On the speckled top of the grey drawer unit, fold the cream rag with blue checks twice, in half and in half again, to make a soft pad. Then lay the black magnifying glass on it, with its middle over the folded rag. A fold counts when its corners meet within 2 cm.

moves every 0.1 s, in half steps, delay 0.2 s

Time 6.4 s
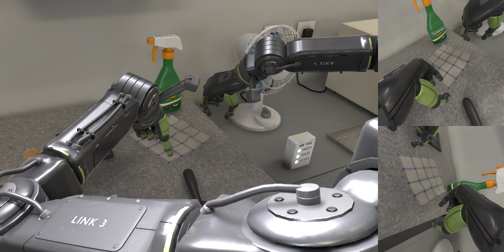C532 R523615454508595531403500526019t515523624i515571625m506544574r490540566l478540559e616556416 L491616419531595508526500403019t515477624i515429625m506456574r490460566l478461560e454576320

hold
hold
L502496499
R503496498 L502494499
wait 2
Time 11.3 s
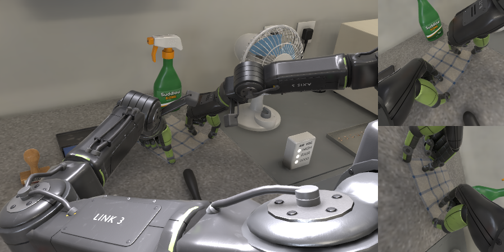C532 R514628450510594531404501528015t515526625i515568626m506544574r490540566l478540559e605563414 L492628428532594507524499403016t516475625i515431625m506456574r490460566l478461560e460582327

R501508502t500505499i501492499 L501508504t499494499i500504500
R500508503t500505500i501490499 L501508507t499492499i500505500
R498508501t500505500i501490499 L501508507
R500508500 L499506506i500504500
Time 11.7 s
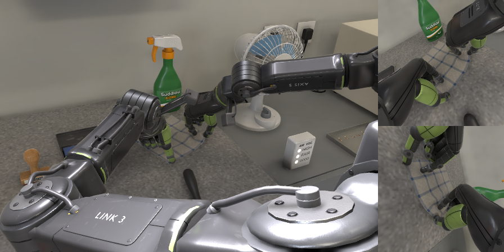C532 R513628451510594531404501528006t515532625i515562627m506544574r490540566l478540559e603563413 L492628428532594507524499403014t516475625i515436625m506456574r490460566l478461560e461582328

R501510502t500505500i501491498 L499506506t499494499i501504500
R500510500t500505500i502491498 L499506506i501504500
R500508500t500505500i501492498 L499506506t499494499i501504500
R502508499t500507499 L501506504t498495500i500504501
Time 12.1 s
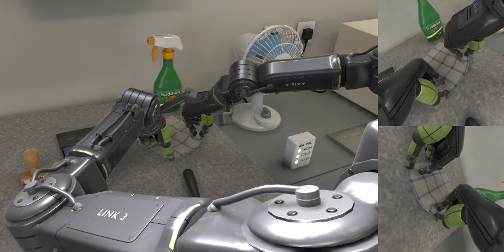C532 R511628451510594531404501528000t515537625i516555626m506544574r490540566l478540559e602563413 L492628430532594507524498403007t516471625i516442625m506456574r490460566l478461560e461582329

Rt500507498i501493498 Lt498495500i500504500
R503508500t502514495i503486495m500500498r500500498l501500498 L500508500t498494500i500505500
Rt503520492i504480492m500500497r500500497 L500508500t499493499i501507498
Rt502521492i503479492m500500497l501500497 Lt499492499
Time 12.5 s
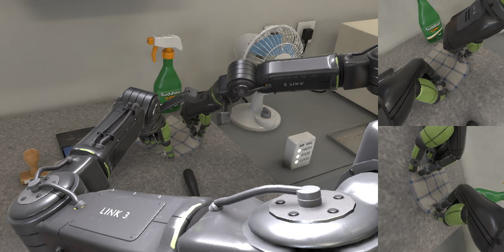C532 R511628451511594531404502528000t514539626i516554626m506544574r490540566l478540559e601563413 L492628431532594507524499403001t516467625i516446626m506456574r490460566l478461560e462582330

Rm500500497r500500497 Lt498491499
Rm500500497r500500497l500500498 Lt498492499
Rm500500497l500500498 Lt498491499
Rm500500497r500500497l500500498 Lt498489499
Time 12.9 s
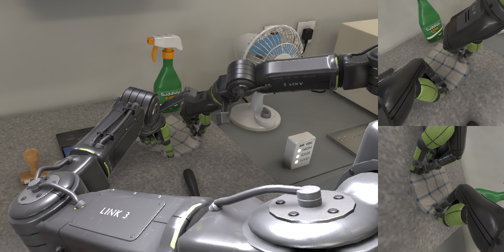C532 R510628452510594531404501528000t515539625i518552626m506544571r490540563l479540556e600563413 L491628431532594507524499403000t517465626i517452625m506456574r490460566l478461560e462582330

Rm500500497l500501498 L502508499
R505496496m500500497r500501497l500501498 L502498499t499489496i501505498
R505484496m500500497l500501498 L500484497t499482494i502513495m500500497r500500497l501500498
R503470500r500501498l500501498 L500470497t501477491i504520491
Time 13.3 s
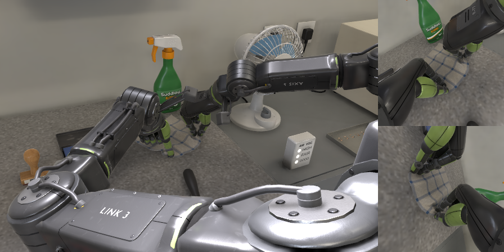C532 R510628452510594531404501528000t515539625i519552626m506544567r490540560l479540554e601563413 L492627431532594507524499403000t516462627i517451625m506456574r490460566l478461560e462582330

R503464498t501516494i500486494m500501498r500501498 L503464498500502500500t501483494i503516494m500500497r500500497l501500497
R503474495t501512496i499490496l500501499 L502476496t502481493i503516493m500500497r500500497l501500497
Rr500501499 Lt502479493i503518492m500500497r500500497
Rr499501500 Lt502477492i504520491m500500497r500500497l500500498
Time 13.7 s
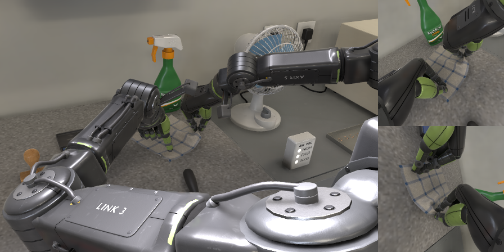C532 R511624452511594531404502528000t515539625i519551626m506544564r490541557l478541552e602560413 L491624431532594506524498403000t515460626i517451625m506456572r490460564l479460558e461580330

Ri502489496 Lt500496498i499500500m500500497r500499498l500499499
Lt500497498i499499500m500500501r500499501l500500501
Rm500500501 Lm500500504r500500503l500500503
Rl501500501 Lt501493498i501503499l500501503
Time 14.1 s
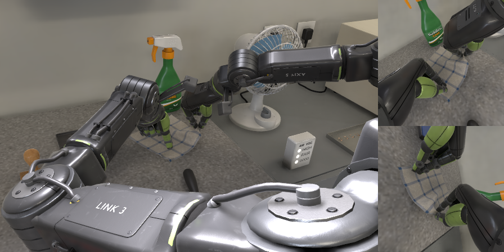C532 R511622452511595531404502528000t513539625i516553626m506545563r490542556l478542551e602560413 L491622431532594506524498403000t514460626i517451625m506456568r490460560l479460555e461579330

Lt501496499i500499500m500500503r500500502
Lm500500502r500500502l500500502
Lm500500502r500500502
Lt500496499
Lm500500501r500500501
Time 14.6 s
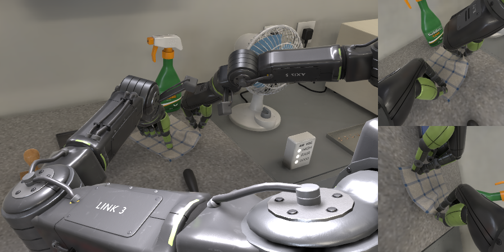C532 R511622452511595531404502528000t513540625i516553626m506545564r489542557l478542552e602560413 L491622431532594506524498403000t515461625i517450625m506456572r490460564l478461558e461579330

hold
Lt500496499m500500501
hold
Li500498501
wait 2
Lt501494498i501502499m500500499
Lt501493498i501503499m500500498r500500499l501500499
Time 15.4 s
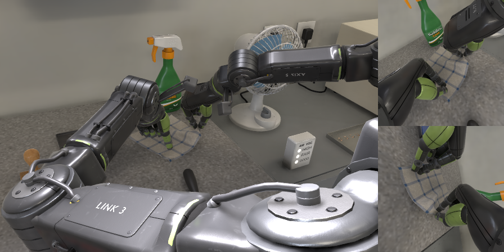C532 R511622452511595531404502528000t513540625i516553626m506545564r489542557l478542552e602560413 L491622431532594506524498403000t514461625i517449626m506456574r490460566l478460559e461579330

Lt500494498i500502499m500500497r500500498
Lt500498499i499498500m500500499r500500499
Lm500500501l500500501
Lr500500501
hold
Lm500500501r500500501
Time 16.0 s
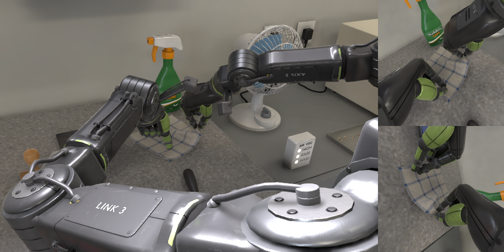C532 R511622452511595531404502528000t513540625i516553626m506545564r489542557l478542552e602560413 L491622431532594506524498403000t514462625i517450625m506456573r490460565l479460558e461579330

Lt501496499
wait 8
Lt501498499i500496501
L502498496t500506500i499489502
L501500494t500514499i498478502
L499502493t500516499i497476501
L498502491i499485499
L498502491i500495498
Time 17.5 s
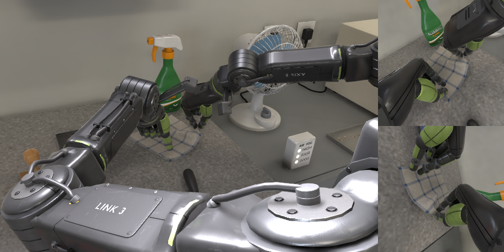C532 R511622452511595531404502528000t513540625i516553626m506545564r489542557l478542552e602560413 L491622431532594506524498403003t514467625i516442627m506456574r490460566l479460559e461579330

L501502492498500501500i500500499
L501502492
L499500493499500498500t500500501
hold
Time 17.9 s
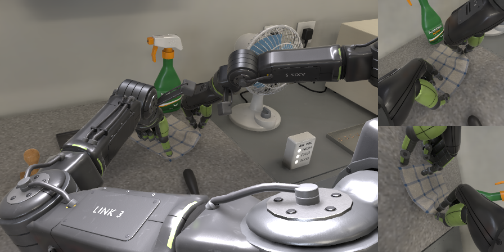C532 R511622452511595531404502528000t513540625i516553626m506545564r489542557l478542552e602560413 L490623429532595506524498403021t514478624i515428626m506456574r490460566l479460559e460580328

L500498497
Lt501499500
hold
hold
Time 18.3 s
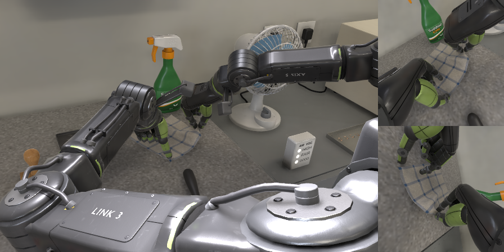C532 R511622452511595531404502528000t513540625i516553626m506545564r489542557l478542552e602560413 L490624428533594505524497403021t515478625i515428626m506456574r490460566l479460559e460580328

L504502499
L504508499
L507512499
L507512499
L507508499
L506506498
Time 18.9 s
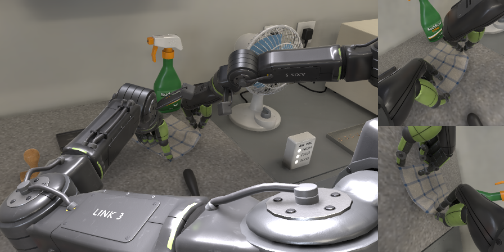C532 R511622452511595531404502528000t513540625i516553626m506545564r489542557l478542552e602560413 L491626428533594505524497403021t515477625i515428626m506456574r490460566l479460559e460581328

L504504499
L504504499i500501500
L504506499
Li500501500
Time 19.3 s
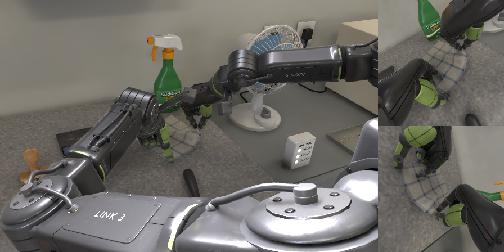C532 R511622452511595531404502528000t513540625i516553626m506545564r489542557l478542552e602560413 L491627428533594505524497403021t515477625i515428626m506456574r490460566l479460559e461582328

L505506496498500501500i500501500
hold
hold
hold
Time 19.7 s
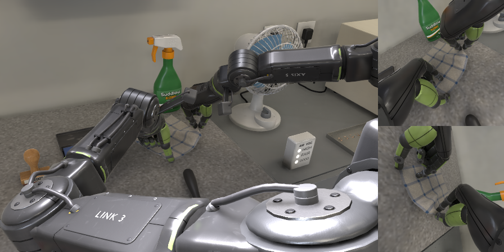C532 R511622452511594531404502528000t513540625i516553626m506545564r489542557l478542552e602560413 L491627429532594506524498403020t515477625i515429626m506456574r490460566l479460559e461582328

L505508496500500500500
Li499501499
hold
L505508496
hold
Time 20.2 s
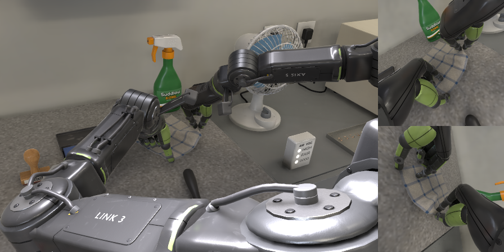C532 R511622452511594531404502528000t513540625i516553626m506545564r489542557l478542552e602560413 L492628429532594507524499403019t515477624i515430625m506456574r490460566l479460559e461582328

hold
Li500500501
hold
L504508499t500495500i500503501
L503510500497500500500i500504500
L504510502t500495500i500505500
L504510502t500495500i500505500
L504510502
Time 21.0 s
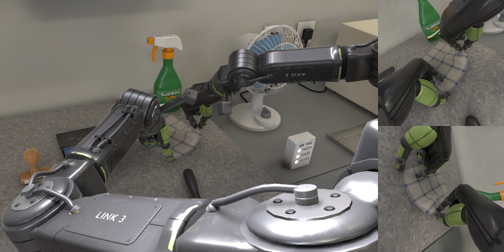C532 R511622451511594531404502528000t513540625i516553626m506545564r489542557l478542552e602560413 L491628429532594507524499403016t515475624i515432625m506456574r490460566l479460559e461582328

L502510503t500493499i501505499
L501510502t501486496i502511497m500500497r500500497l500500498
Lt501481494i503515495
Li502512496m500500497r500500497l501500497
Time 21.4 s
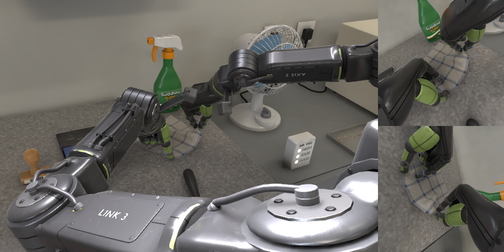C532 R511622451511594531404502528000t513540625i516553626m506545564r489542557l478542552e602560413 L491628430532594506524498403010t516472625i515438625m506456574r490460566l479460559e462582329

Lt499491497m500500497r500500497
Lt499494499i500504499m500500497r500500497l501499498
Lt499496499i500502499m500500497r500500497l500500498
L502504499t499492498i500506498m500500497r500500497l500500498
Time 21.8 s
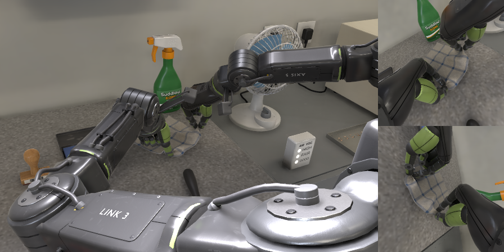C532 R511622452511595531404502528000t513540625i516553626m506545564r489542557l478542552e602560413 L491628431532594505524497403000t517461622i517447622m506456571r490460562l479460557e462582330

Lt499490497i501509497m500500497l500500498
L502506499m500500497r500499498l500499498
Lt500489496m500500497l500499498
Li502510496r499499498
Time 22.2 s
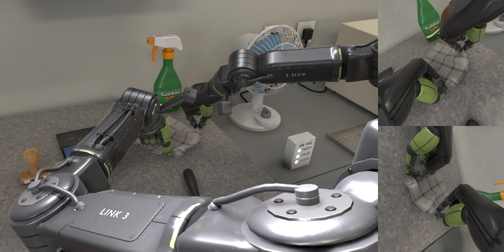C532 R511622452511594531404502528000t513540625i516553626m506545564r489542557l478542552e602560413 L492628431532594506524498403000t517460622i517447623m506456566r491460559l479460554e462582330

Lt500488496m500499498r499499499l500499498
hold
Lr500498499
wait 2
L502494499
L502480499
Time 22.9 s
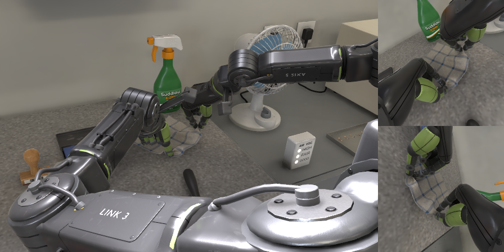C532 R511622452511594531404502528000t513540625i516553626m506545564r489542557l478542552e602560413 L491628431532594506524498403000t517460623i517447623m507455563r490457556l478458551e462582330

L502468499t499491497i501509497
L503464498t499496499i500504499
L503476498t499497499i500502499
Li500503499l500500501
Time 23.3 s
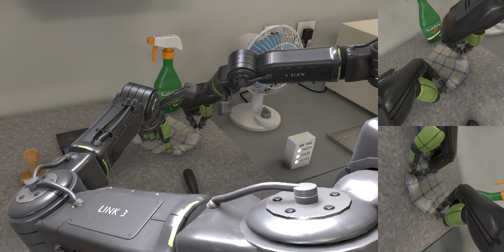C532 R511623452511595531404502528000t513540625i516553626m506545564r489542557l478542552e602560413 L491625431532595505524497403000t517460623i517446624m507455563r490457556l478458551e462581330

hold
L502498499m500500501
hold
Lt500496499i501504499
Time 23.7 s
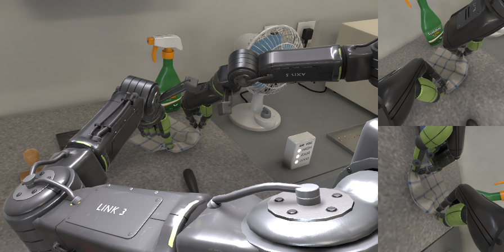C532 R511622452511594531404502528000t513540625i516553626m506545564r489542557l478542552e602560413 L491622431532594505524497403000t516459623i517447624m507455563r490457556l478458551e461580330

Lt499502502i499498502m500502508r500502508l501502506
Lt499500502i500499502m500502511r500503510l501503508
Lt499499501i500501501
Lt500512500i499490500r500501503
L503498498t500520500i499481500r500500501
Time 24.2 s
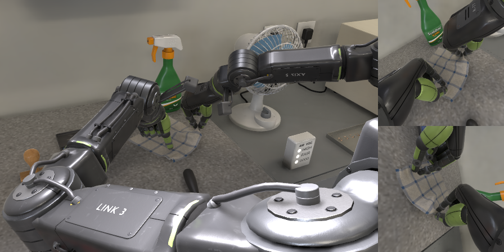C532 R511622452511595531404502528000t513540625i516553626m506545564r489542557l478542552e602560413 L492622431532594505524497403000t515460624i516445626m507457570r490459562l479460556e461580330

L502498496t500519500
L503500495
L503500495
L502502493
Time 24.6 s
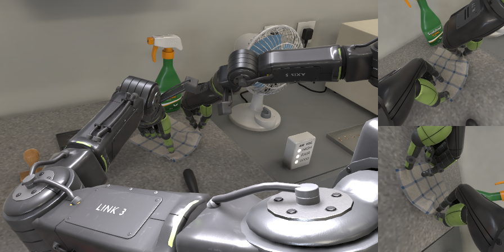C532 R511622452511595531404502528000t513540625i516553626m506545564r489542557l478542552e602560413 L492622430532594505524497403013t515473625i516433626m507457575r490460566l479461559e461580330

L502502493
L505502494
L503500495
L502500496
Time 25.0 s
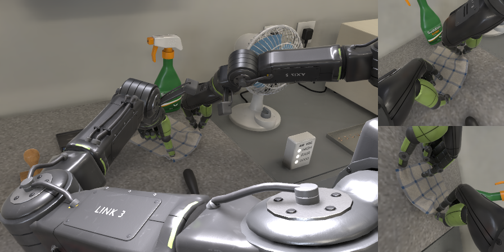C532 R511622452511595531404502528000t513540625i516553626m506545564r489542557l478542552e602560413 L492623429532594506524497403023t515480625i515427626m507457575r490460566l479461559e461580329

hold
L503498498
L503498498
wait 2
L503500498
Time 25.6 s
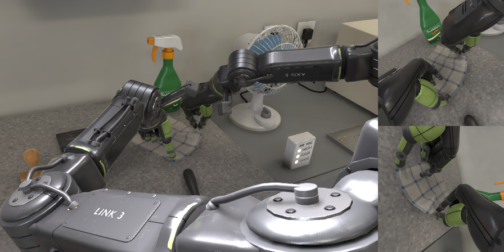C532 R511622452511595531404502528000t513540625i516553626m506545564r489542557l478542552e602560413 L492624429532594506524497403023t515480625i515427626m507457575r490460566l479461559e460581328

L504506499
L507512499
L508512501
L507510499
L504508499
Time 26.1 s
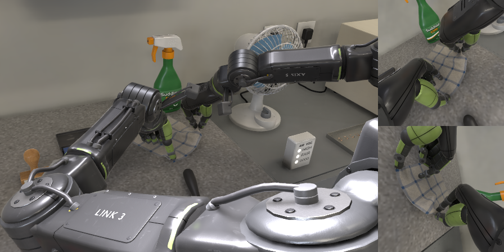C532 R511622452511595531404502528000t513540625i516553626m506545564r489542557l478542552e602560413 L493625429532595505524497403023t515480625i515427626m507457575r490460566l479461559e461582328

L504506499
L504506499
L504508499i499499500
Li499498500
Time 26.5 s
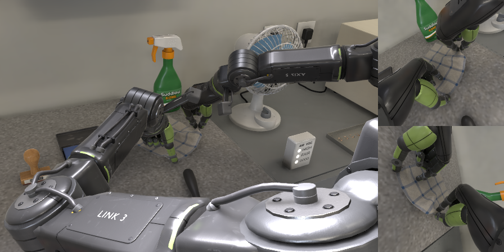C532 R511622452511595531404502528000t513540625i516553626m506545564r489542557l478542552e602560413 L493627429532594506524498403023t515480625i515427626m507457575r490460566l479461559e462583329

L505508496
Li500497500
hold
Li500497500
Li500497500
L503508498t500494500i500503501
L503508500
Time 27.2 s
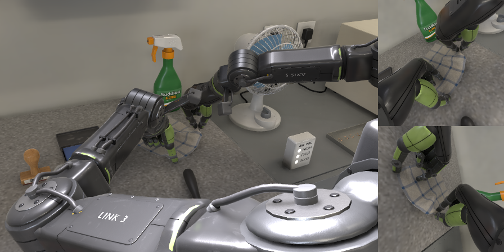C532 R511622452511594531404502528000t513540625i516553626m506545564r489542557l478542552e602560413 L494628429532594506524498403023t515480625i515427625m507457575r490460566l479461559e462583329

L502508503
L502510503t500495500i500505500
L504510502t500495500i500505500
L504510502i500505500
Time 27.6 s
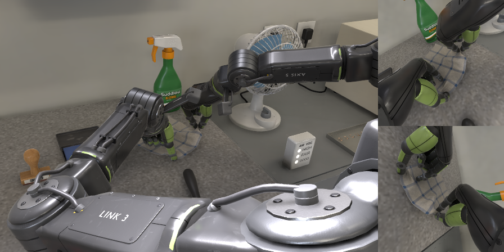C532 R511622452511594531404502528000t513540625i516553626m506545564r489542557l478542552e602560413 L493628430532594507524499403015t515474625i515432625m507457574r490460566l479461559e462583329

L504508502t500495500i500505500
L502510503i500505500
L502510503497500500500t499494500i500505500
L502510503t499494499i500505500
